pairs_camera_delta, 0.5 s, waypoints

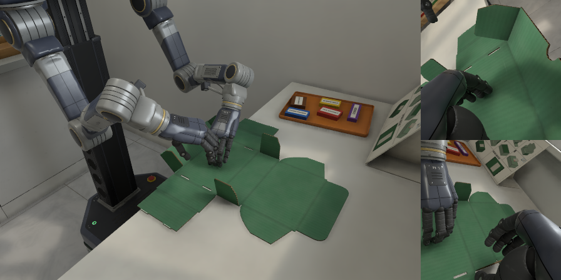R -32 31 720, 18 70 69, 97 -26 1, 36, tips 15 22 125, 21 73 125, 4 72 126, -13 73 122, -27 75 109. L 29 36 907, 5 83 56, 46 -52 72, 87, tips 14 3 125, 21 -98 126, 4 -100 125, -12 -100 122, -27 -98 105. Base. Camera 565, -4 -82 -57

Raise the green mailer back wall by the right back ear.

R: position x=+33 y=+19 z=-12 rotation rx=-2.6 ry=-20.0 rz=-7.8 grip=+1 thumb thumb_x=+0 thumb_y=+0 thumb_z=+0 index index_x=+0 index_y=+0 index_z=+1 middle middle_x=+0 middle_y=+0 middle_z=+0 ring ring_x=+0 ring_y=+0 ring_z=+0 | L: position x=-1 y=+8 z=+10 rotation rx=+0.9 ry=-0.2 rz=+0.5 grip=+2 thumb thumb_x=+1 thumb_y=+0 thumb_z=+0 middle middle_x=+0 middle_y=-2 middle_z=+1 ring ring_x=+0 ring_y=+0 ring_z=+0 little little_x=+0 little_y=-1 little_z=-1 | base forward=+0 left=+0 turn_left=+0.0
